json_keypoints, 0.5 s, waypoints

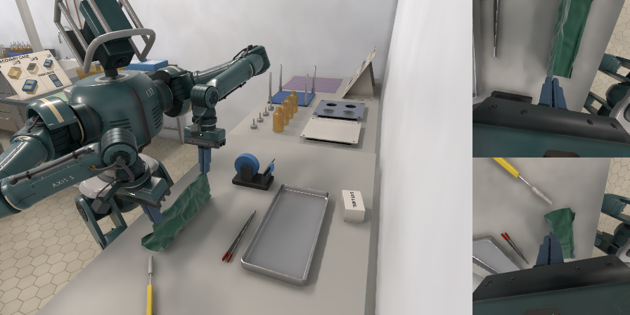R 420 -187 993, -7 24 -97, -96 -27 0, 2. L 357 42 991, 4 -17 -98, -96 -26 0, 2. Base. Camera 933 -485 1440, -57 67 -48, 77 63 -5
{"right": {"points": [428.1, -215.4, 1109.0, 430.1, -183.6, 992.8, 409.3, -189.4, 992.9]}, "left": {"points": [351.4, 62.8, 1108.7, 346.1, 39.0, 990.7, 367.0, 44.7, 990.6]}, "base": [0.0, 0.0, 0.000]}

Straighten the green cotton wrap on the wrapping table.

{"right": {"points": [490.7, -197.4, 1046.7, 493.8, -165.5, 930.5, 471.3, -171.7, 930.5]}, "left": {"points": [415.6, 80.6, 1048.3, 410.1, 56.7, 930.2, 432.6, 62.8, 930.2]}}
